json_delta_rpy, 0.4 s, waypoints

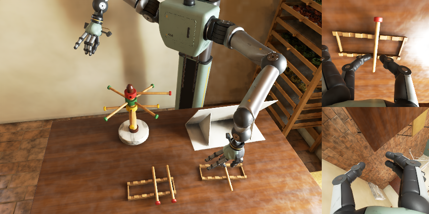R 537 -294 403, 50 0 -87, 82 32 47, 48, tips 0 -34 145, 23 32 146, 0 31 147, -23 102 129. L 505 551 77, 0 0 -100, -63 78 0, 19, tips 0 19 145, 23 -102 129, 0 -18 147, -23 -103 129. Base. Camera 1220 646 1036, -60 -42 -68, -59 81 2

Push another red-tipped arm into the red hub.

{"right": {"position": {"x": 0.2, "y": 0.1, "z": 0.0}, "thumb": {"thumb_x": 0.0, "thumb_y": 0.2, "thumb_z": 0.0}, "index": {"index_x": 0.0, "index_y": -0.2, "index_z": 0.7}, "middle": {"middle_x": 0.0, "middle_y": 0.3, "middle_z": 0.1}, "ring": {"ring_x": 0.0, "ring_y": 0.1, "ring_z": -0.1}}, "left": {"position": {"x": -0.3, "y": -0.4, "z": -50.6}, "rotation": {"roll": 0.0, "pitch": -0.1, "yaw": 0.0}, "grip": 0.14, "thumb": {"thumb_x": 0.0, "thumb_y": -0.3, "thumb_z": 0.0}, "index": {"index_x": 0.0, "index_y": 0.4, "index_z": 0.4}, "middle": {"middle_x": 0.0, "middle_y": 0.1, "middle_z": 0.0}, "ring": {"ring_x": 0.0, "ring_y": 0.4, "ring_z": 0.5}}, "base": {"forward": -0.1, "left": 0.0, "turn_left": 0.0}}
